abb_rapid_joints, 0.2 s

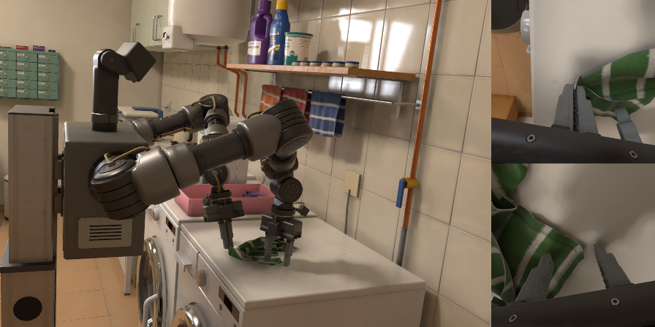R joints 115 4 -127 95 -52 23 -32, 529 -71 870, -1 2 -100, 53 -85 -3, 54. L joints 110 11 -108 128 -54 -7 115, 407 11 887, 14 -30 -94, 99 2 14, 3. Torso joints 638. Base. Camera -50 -1242 1375, 36 92 -18, 93 -35 8
T_ROB_R: MoveAbsJ [115.0,4.3,-126.6,95.1,-52.2,22.7,-31.7], vmax, fine, tool0;
T_ROB_R: g_MoveTo 54.3;
T_ROB_L: MoveAbsJ [110.3,11.3,-108.1,127.6,-54.3,-7.5,114.8], vmax, fine, tool0;
T_ROB_L: g_MoveTo 3.0;
Set_torso [637.6];
Set_base [0.0,0.0,0.0];

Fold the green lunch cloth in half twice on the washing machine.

T_ROB_R: MoveAbsJ [114.3,4.2,-126.9,95.0,-52.0,22.1,-31.7], vmax, fine, tool0;
T_ROB_L: g_MoveTo 5.9;
